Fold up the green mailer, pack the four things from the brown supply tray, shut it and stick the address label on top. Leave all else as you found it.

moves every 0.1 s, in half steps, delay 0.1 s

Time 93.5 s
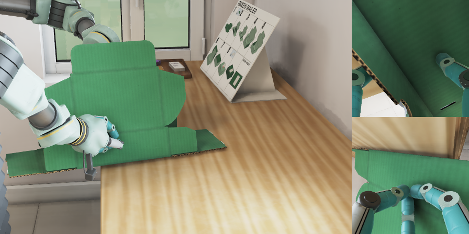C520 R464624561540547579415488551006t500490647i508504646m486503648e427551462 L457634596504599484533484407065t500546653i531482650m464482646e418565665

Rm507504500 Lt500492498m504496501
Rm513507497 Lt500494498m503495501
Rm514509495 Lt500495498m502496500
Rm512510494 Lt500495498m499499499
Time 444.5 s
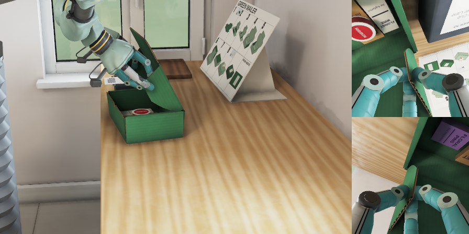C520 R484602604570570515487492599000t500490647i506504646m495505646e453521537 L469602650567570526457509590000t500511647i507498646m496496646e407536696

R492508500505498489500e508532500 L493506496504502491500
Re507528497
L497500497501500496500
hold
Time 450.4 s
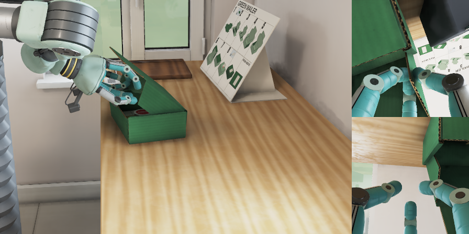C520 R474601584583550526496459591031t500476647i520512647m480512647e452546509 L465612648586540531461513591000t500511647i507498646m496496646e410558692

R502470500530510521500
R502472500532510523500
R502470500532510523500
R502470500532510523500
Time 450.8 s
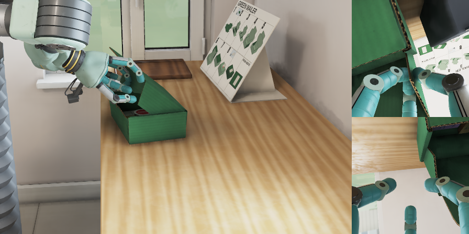C520 R475598584578554530506445583044t500470647i526515647m474515647e450542504 L465612648586540532461513591000t500511647i507498646m496496646e410558692

R502472500532510523500
R502472498532510523500
R504472499534510524500e478490460
R504472499534510524500e478490462
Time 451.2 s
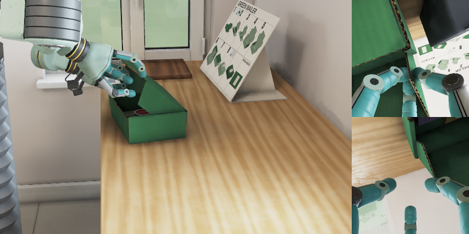C520 R475594584572559536519432571044t500470647i526515647m474515647e446540497 L465612648586540532461513591000t500511647i507498646m496496646e410558692

R502472500532510523500
R500472500532510523500
R500472500532510521500
R502472500532510521500
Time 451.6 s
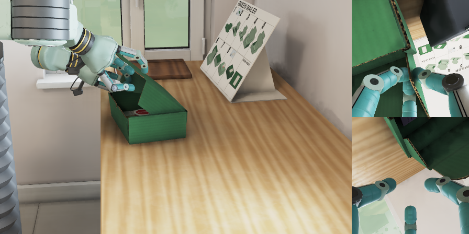C520 R476590584567561543533424556044t500470647i526515647m474515647e443538490 L465612648586540532461513591000t500511647i507498646m496496646e410558692

R502478500527508518500
R502482500521506515500
hold
hold
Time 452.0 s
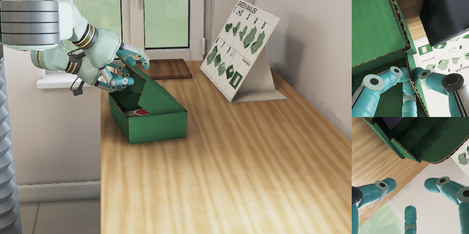C520 R476586584562560550544420541044t500470647i526515647m474515647e440539485 L465612648586540532461513591000t500511647i507498646m496496646e410558692

R498496502
hold
R498496502500500500500
hold
R497498505
R495498515500502500500
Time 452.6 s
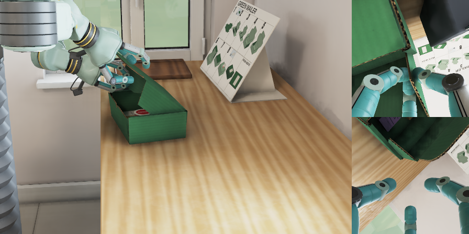C520 R477585584561560551546420539044t500470647i526515647m474515647e439539485 L465612648586540532461513591000t500511647i507498646m496496646e410558692

R492500529500504500500
R488500544500508500500
R484500556500510500500
R478498563500510500500
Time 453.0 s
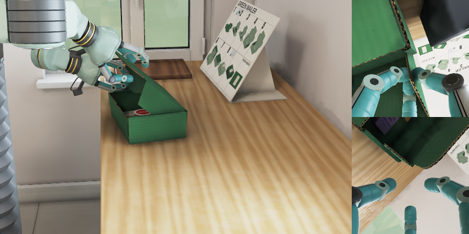C520 R476586589563560549547420537044t500470647i526515647m474515647e442539489 L465612648586540532461513591000t500511647i507498646m496496646e410558692

R476496564500510500500e543488591
R476496564500510498500e541488593
R478496565503510497500e535490592
R478500563503508497500
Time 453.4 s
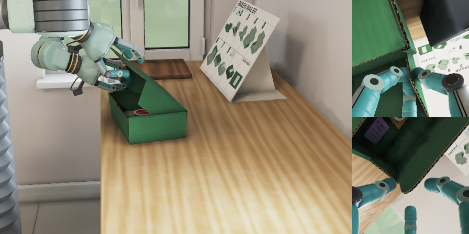C520 R472586599566560546549420534044t500470647i526515647m474515647e449537504 L465612648586540532461513591000t500511647i507498646m496496646e410558692

R476502562503508495500
R476498562503508495500
R477498556503508495500
R481498547503506497500
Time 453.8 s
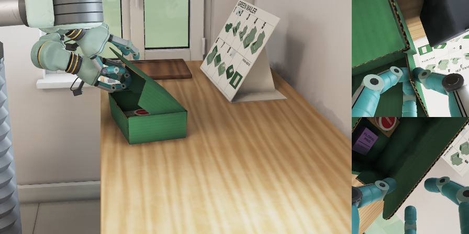C520 R469586610569557544549418531044t500470647i526515647m474515647e454537519 L465612648586540532461513591000t500511647i507498646m496496646e410558692

R487498530
R491496514500502498500
hold
hold
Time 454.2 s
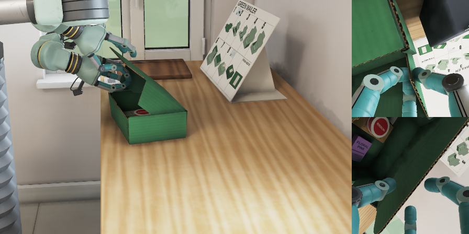C520 R467586615571556542548417529044t500470647i526515647m474515647e456537528 L465612649586540531461513591000t500511647i507498646m496496646e410558692

R498498500
hold
Rt500505500i496498500m504497500
R496500499t500506500m505497500
R495504497500500498500t500506500i496497500m505497500
R493506496t500506500i496497500m505497500
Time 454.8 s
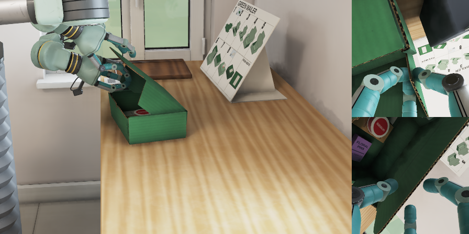C520 R467586615571556542548417529038t500474647i524514647m477513647e456537529 L465612648586540531461513591000t500511647i507498646m496496646e410558692

R495508497503500497500t500506500i496497500m505497500
R494506499t500506500i495498500m505497500
Rt500506500i495498500m506497500
Rt500506500i495498500m506497500
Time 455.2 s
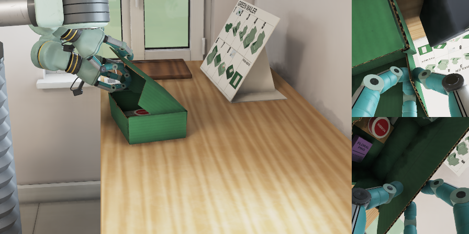C520 R467588615572555543547416528025t500481647i519511647m482510647e456539529 L465612648586540531461513591000t500511647i507498646m496496646e410558692

Rt500506500i495497500m506497500
Rt500506500i495497500m506497500
Rt500506500i495497500m506497500
Rt500502499i495497499m506496499
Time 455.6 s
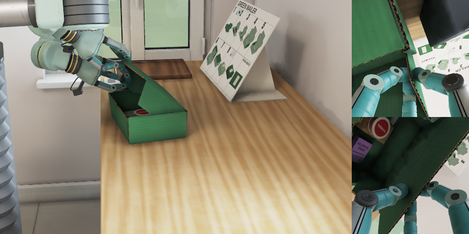C520 R467588615572554543547416528011t500488647i514508647m489507647e456539529 L465612648586540531461513591000t500511647i507498646m496496646e410558692

Rt500500499i495496499m506496499
Ri495496499m502499499
Ri495496499
Ri495496499 Li487505492m511508492
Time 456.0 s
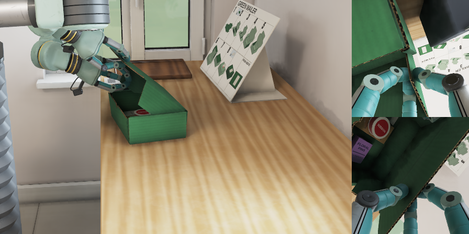C520 R467588615572554543547416528004t500488647i509506647m494504647e456539529 L465612648586540531461513591000t500511647i507498646m496496646e410558692

Rt500502499i498498499m502498499 L498498500t500495498i494503497m506504497
Rt500506497i494495496m507495496 L500498502t500501500i501500500m499500500
Rt500510495i489492492m512493492 Lt500502500i501499500m499499500
Rt500512494i486491490m515491490 Lt500502500i502498500m498499500
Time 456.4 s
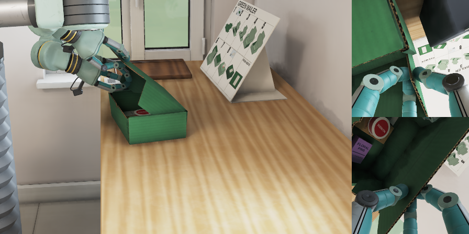C520 R467588615572554543547416528002t500488647i507505647m494503647e456539529 L465612649586540531461513591003t500513647i508498646m495495646e410558692

Ri487492491m514492491 Lt500503500i503498500m497499500
Lt500508500i508495500m490495500
Lt500506499i508494500m488495500
L496496499i506495500
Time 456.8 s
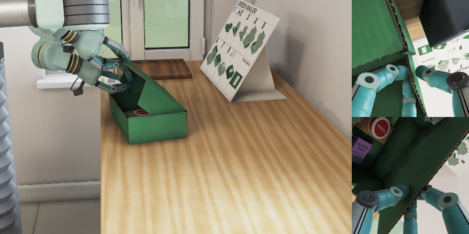C520 R467588615572554543547416528000t500489646i506505646m495503646e456539529 L465613649586540531461513591014t500519647i513495646m490492646e410558692

hold
Lm498500500
hold
Li500499500
L490494498
L480490496
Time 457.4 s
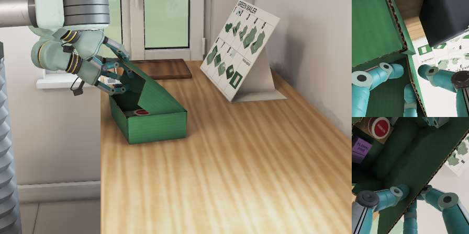C520 R467588615572554543547416528000t500489646i506505646m495503646e456539529 L465612649586540531461513591024t500520646i517490646m482490646e410558693

L465484490e498506502
L454480486e496512501
L448476486502502500500e495510503
L450474493503504503500
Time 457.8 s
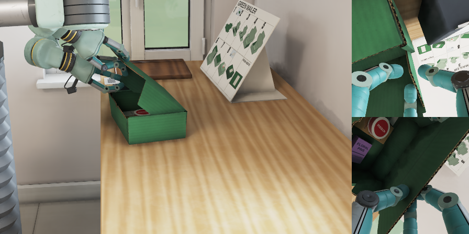C520 R467588615572554543547416528000t500489646i506505646m495503646e456539529 L460610647586540531461513591024t500520646i517490646m482490646e409559693

L460472514507510506500
L470470534510516510500
L476470552513522515500
L477472556515524518500
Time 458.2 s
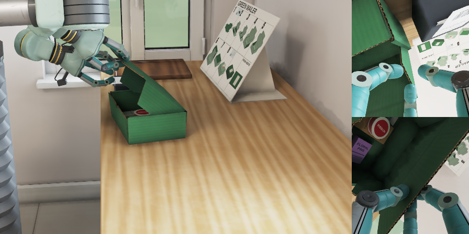C520 R467588615572554543547416528000t500489646i506505646m495503646e456539529 L454606650586542528466508594024t500520646i517490646m482490646e407557697

L481474551513522517500e440430569
L485478542511520515500e440450558
L490484528508514512500
L493492515
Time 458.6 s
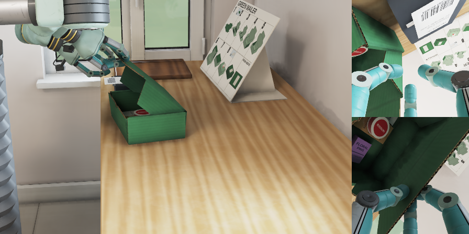C520 R467588615572554543547416528000t500490646i506505646m495503646e456539529 L451602658585548520478498598024t500520646i517490646m482490646e397544708

hold
hold
hold
L504494501503506503500t500506500i506497500m495497500
L509488504507512508500t500514500i513493500m488493500e480482514
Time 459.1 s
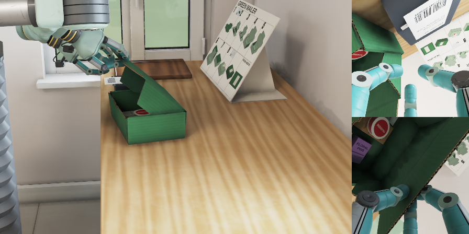C520 R467588615572554543547416528000t500490646i506505646m495503646e456539529 L451602660584550519480497598024t500520646i517490646m482490646e394542711

L520476511511520515500t500518500i516491500m484490500e466464523
L526468512514526520500
L531460515516530522500
L531460517518532522500i503498500e460432516
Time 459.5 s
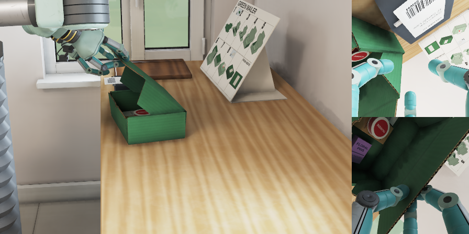C520 R467588615572554543547416528000t500490646i506505646m495503646e456539529 L453600661582555514490491599057t500538646i531482646m469482646e390537714

L531458515518532522500e462444512
L532456513518532522500e471444504
L535456510517532524500e483440494
L537456510519532525500e490442490
